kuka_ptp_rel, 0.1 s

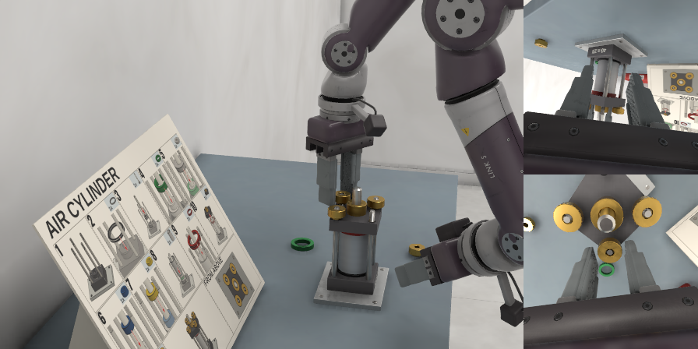R joints -18 52 25 65 1 38 47, 520 -35 141, 0 1 -100, 49 87 0, 35. L joints -3 49 63 97 -27 -80 -15, 367 73 88, 66 -48 -57, 59 81 0, 42. Torso joints 885. Base. Camera 173 1162 633, 34 -87 -35, -93 -37 1

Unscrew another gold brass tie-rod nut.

R: PTP_REL {A1 0.14, A2 -0.42, A3 0.24, A4 0.52, A5 0.28, A6 -0.28, A7 12.78}
